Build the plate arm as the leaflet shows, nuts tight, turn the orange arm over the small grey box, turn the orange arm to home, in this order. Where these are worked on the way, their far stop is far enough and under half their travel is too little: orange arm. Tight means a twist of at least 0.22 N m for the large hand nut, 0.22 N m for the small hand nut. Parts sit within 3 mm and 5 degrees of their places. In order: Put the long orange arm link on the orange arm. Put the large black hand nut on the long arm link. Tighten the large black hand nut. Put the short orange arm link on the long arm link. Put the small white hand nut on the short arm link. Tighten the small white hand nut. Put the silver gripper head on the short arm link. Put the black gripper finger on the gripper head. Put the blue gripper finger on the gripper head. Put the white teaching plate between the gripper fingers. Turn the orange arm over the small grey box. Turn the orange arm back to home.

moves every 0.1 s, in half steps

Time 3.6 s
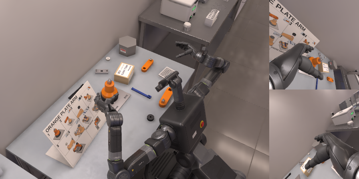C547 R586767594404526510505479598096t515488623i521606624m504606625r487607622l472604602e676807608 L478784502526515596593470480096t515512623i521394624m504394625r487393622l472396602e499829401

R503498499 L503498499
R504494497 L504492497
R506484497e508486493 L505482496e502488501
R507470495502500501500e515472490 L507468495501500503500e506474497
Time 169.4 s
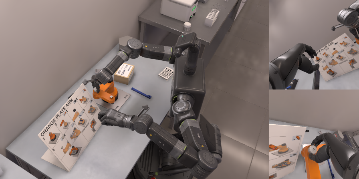C547 R459801530500600500454500589031t515523625i525569626m506570626r490542556l478541551e513751574 L480760439451585521578553467030t515476624i524431626m506431625r490460566l478460559e587752382

R503498504499386502500t500495499i500506499m500505499r500500501l500499501
R503500502498380499500t500493500i499509499m500508499r500498503l500499503e520492612
R503498504498380499500t500495500i499507500m500506500r500499506
R501498503500380500500m500502500l501499506
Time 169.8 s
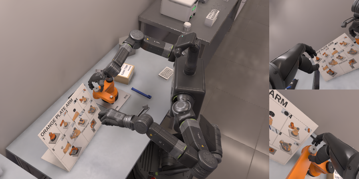C547 R459801530500600500408500540043t515518624i524576625m506576625r490540559l478540553e517749595 L481760440451585521578553467030t515476624i524431626m506431625r490460566l478460559e587752382

R501498503499382502500r500500503l501500504e528522589
R501498503497386501500r500500502l500500503
R501498503497392501500r500500502l500500502
R498498503497402501500r500500502l501499502
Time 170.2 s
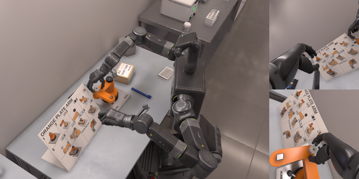C547 R459801530500600500410500456046t515516624i524577626m506577625r490540564l478540558e522754609 L481760439451585521578553467030t515476624i524431626m506431625r490460566l478460559e587752382

R499500502498406499500i500499500r500500502l501500501
R498500503498406499500r500500502l500500501
R499500502500400500500
R499498502499394502500
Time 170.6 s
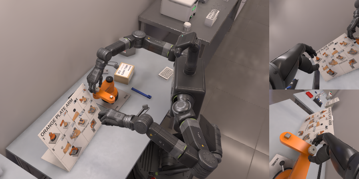C547 R459801530500600500453500411045t515516624i523577626m506577625r490540566l478539559e521762609 L480760439451585521578553467030t515476624i524431626m506431625r490460566l478460559e587752382

R500498500500388500500
R502500501500390500500
R502500501500394500500
R502498501499422502500
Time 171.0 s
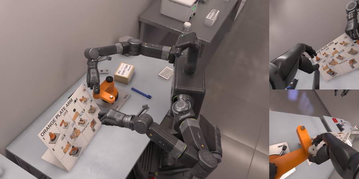C547 R459801530500600500516500401045t515516624i524577626m506577625r490540566l478539560e514765591 L480760439451585521578553467030t515476624i524431626m506431625r490460566l478460559e587752382

R503496502500460500500
R502498505502488501500
hold
hold
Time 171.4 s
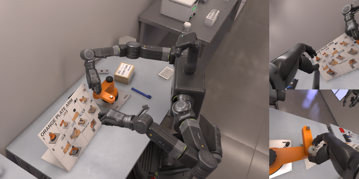C547 R459801530500600499541499409045t515516624i523577626m506577625r490540566l478539560e513764584 L480760439451585521578553467030t515476624i524431626m506431625r490460566l478460559e587752382

R502498501
Rt500501500i500498500
Rt500505500i500494500m500495500
R501498503500504500500i500494500
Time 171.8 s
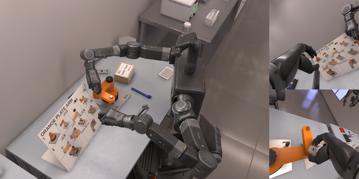C547 R459801530500600500541500409042t515518624i524574626m506575625r490540566l478539560e513764584 L480760439451585521578553467030t515476624i524431626m506431625r490460566l478460559e587752382

R503498504500506500500t500505500i500494500m500495500
R503498504500506500500t500504500i500493500m500495500
R503498502500506500500t500504500i500493500m500495500
R502498501500506500500t500504500i500498499m500495500
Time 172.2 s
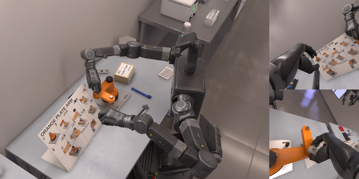C547 R459801530500600500537500407030t515522625i524567626m506568625r490540566l478539560e513764586 L480760439451585521578553467030t515476624i524431626m506431625r490460566l478460559e587752382

R502498501500510500500t500499500i500499499m500495500
R501498503499512502500t500506499i499494499m500498499
R501498503500538500500t501517496i499489498m500494497r500500497l501500498
R501498503500574500500t502522494i499488497m500492496e523506586
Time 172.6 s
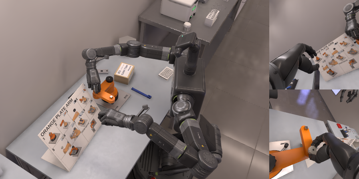C547 R459801530500600500527500404028t514523624i524565626m506567625r490540565l478539559e514766590 L480760439451585521578553467030t515476624i524431626m506431625r490460566l478460559e587752382

R501498503500602500500r500500497l501500497
R503498504497610501500t504524493i498487496m499490496r500500497
R501498503497606501500t505526492i497485495m499487495r500500497l501500498e530472572
R501498503499602502500t505527491i497484495r500500497l500500498
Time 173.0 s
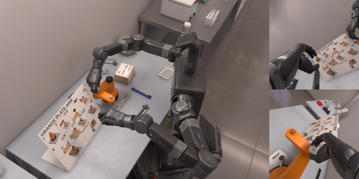C547 R459801530500600500460500408026t514525624i525565626m506567625r490540561l479539556e520764608 L480760440451585521578553466030t515476624i524431626m506431625r490460566l478460559e587752382

R502498501500598500500r500500497l500500498
R503498502500600500500l500500498e502468501
R503498502500604500500t506527491r500501497l500501498
R502498501500608500500
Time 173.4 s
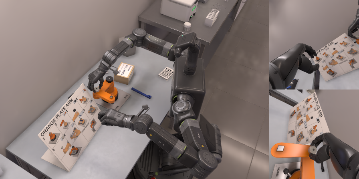C547 R459801530500600499412500452026t514525624i525565626m506567625r490540558l479540553e521757610 L480761439451585521578553467030t515476624i524431626m506431625r490460566l478460559e587752382

R502498501500616500500
R502498501500622500500r500501499l500501499e472466415
R502498501503622499500
R502496501503622499500
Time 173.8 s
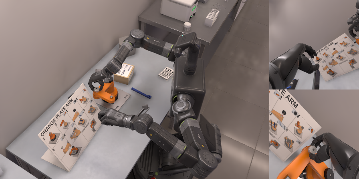C547 R459801530500600498402500518026t514525624i525565626m506567625r490541557l478541552e517752597 L480760440451585521578553467030t515476624i524431626m506431625r490460566l478460559e587752382

R502498501503624499500r499501499l500501499e476494376
R502498501501624498500e486486375
R502496501501624498500e494488373
R502496501501596498500
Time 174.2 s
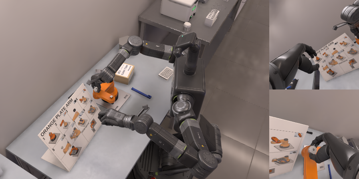C547 R459801530499600499445501583026t514525624i525565626m506567625r490542556l478542551e514750575 L480760439451585521578553467030t515476624i524431626m506431625r490460566l478460559e587752382

R503496499501552498500
hold
Rt507527491r500501500
hold
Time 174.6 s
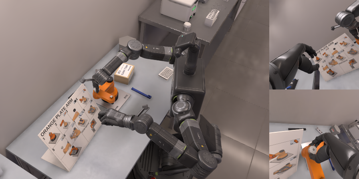C547 R459801530499600499475500597026t514525624i525565626m506567625r490543556l478542551e514751568 L480760440451585521578553467030t515476624i524431626m506431625r490460566l478460559e587752382

Rt505519495i497488497m499491497
R503496499500498500500t501506499i499496499m500497499r500499500
R502496501500492500500t499499500i501500500m500501500
R502498501500480500500t499499500i501501500m500501500
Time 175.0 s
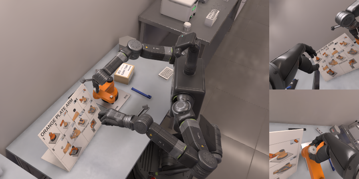C547 R459801530499600500474500597028t515524624i525566626m506567625r490542556l478542551e514751569 L480760439451585521578553467030t515476624i524431626m506431625r490460566l478460559e587752382

R502498501501464498500t499498500i500501500m500502500e503482527
R502498501500430500500t499498500i499502500m500502500
R501496503498400499500t500495500i499507499m500506500r500500502l500499501
R503498504498382499500t501494500i499512499m500509500r500499504l500499503
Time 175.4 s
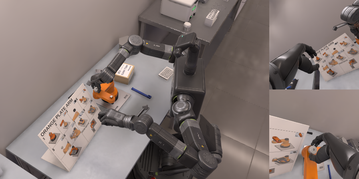C547 R459801530500600500436500577035t514520624i525570626m506572625r490542556l478542551e514747580 L480760439451585521578553467030t515476624i524431626m506431625r490460566l478460559e587752382

R503498504500380500500t501496500i499508499m500506500r500497504l501498505e518496607
R503498502500380500500i499503500m500502500r500499506l501497504
R502498501500378500500i500499500l501498503e528512601
R501498503499382502500r500501503l501499503
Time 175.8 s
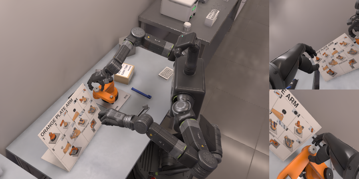C547 R459801530501600500400501508046t515516624i524578626m506577625r490540563l478539556e519748600 L480760440451585521578553467030t515476624i524431626m506431625r490460566l478460559e587752382

R499498502497384501500r500500502e526522572
R501500503497394501500r500500502
R498496503497400501500l500500501
R498500503498402499500r500500501
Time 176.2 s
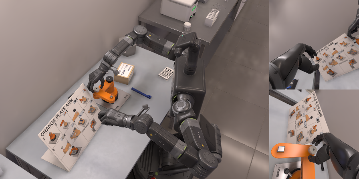C547 R459801530500600500416500446046t515516624i524577626m506577625r490540565l479538559e522753610 L480760440451585521578553467030t515476624i524431626m506431625r490460566l478460559e587752382

R496498503498404499500e490542490
R499500502498404499500e481534469
R499498502499400502500
R502498501499392502500
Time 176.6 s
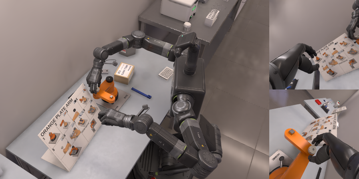C547 R459801530501600500464500407046t515516624i524577626m506577625r490540566l479538559e519761606 L480760439451585521578553467030t515476624i524431626m506431625r490460566l478460559e587752382

R502500501499394502500
R502500501500398500500
R502498501500416500500
R503498502502452501500
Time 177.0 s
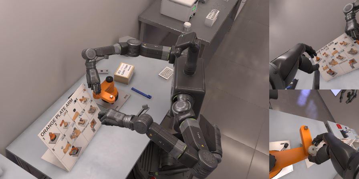C547 R459801530500600499532499405046t515516624i524577626m506577625r490540566l479538559e513763586 L480760439451585521578553467030t515476624i524431626m506431625r490460566l478460559e587752382

hold
R502498505502498501500
hold
hold
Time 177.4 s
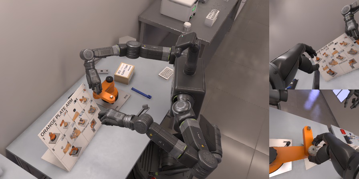C547 R459801530500600499544499410046t515516624i524577626m506577625r490540566l479538559e513762583 L480760440451585521578553467030t515476624i524431626m506431625r490460566l478460559e587752382

R502498501500502500500t500502500i500497500m500497500
R502498501500504500500t500505500i500495500m500495500
R502498501500506500500t500505500i500494500m500495500e501494507
R501498503500508500500t500505500i500494500m500495500
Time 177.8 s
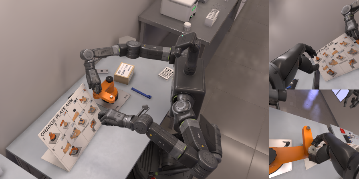C547 R459801530500600499542499409037t515520624i524572626m506573625r490540566l479538559e513762584 L480760439451585521578553467030t515476624i524431626m506431625r490460566l478460559e587752382

Rt500504500i500494500m500495500
R503498502500508500500t500504500i500494500m500495500
R503498502500510500500t500504500i500499500m500495500
R503498502500520500500t501500500m500494500
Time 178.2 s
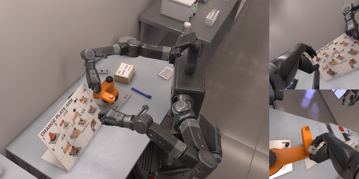C547 R459801530500600500537500407030t514523625i524567626m506567626r490540566l479538559e514762586 L480760439451585521578553467030t515476624i524431626m506431625r490460566l478460559e587752382

R501500503500552500500t501507499i499495499m500497499l500501500
R501500503500586500500t502517496i498490498m500493497r500500498l500501498e526500600
R502498505499604502500t503528492i498486496m500489495r500500497l501500497
R503498504499606502500t504529491i498486496m499488495r500500497l501501497e537460590
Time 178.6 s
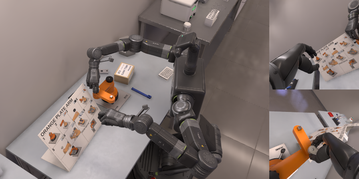C547 R459801530500600500500500400027t514524624i524566626m506566626r490540565l478539558e518762602 L480760439451585521578553467030t515476624i524431626m506431625r490460566l478460559e587752382

R503498502497600501500t505527491i498485495m499487494r500500497l501501498
R503498502498596499500r500500497l501501498
R503498499498594499500r500500497l500500498e517434514
R503498499500592500500r500500497l500500498
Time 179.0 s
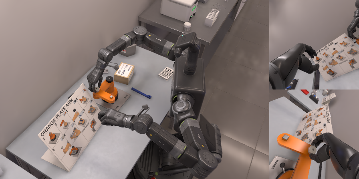C547 R459801530500600500439500421026t513525624i524566625m506566625r490540561l479540555e523752610 L480760439451585521578553467030t515476624i524431626m506431625r490460566l478460559e587752382

R503498502500592500500e498458483
R502496501499578502500t508527492r500501497l500501498e494494478
R501496503499546502500
Rt512526492i497487496m499485494
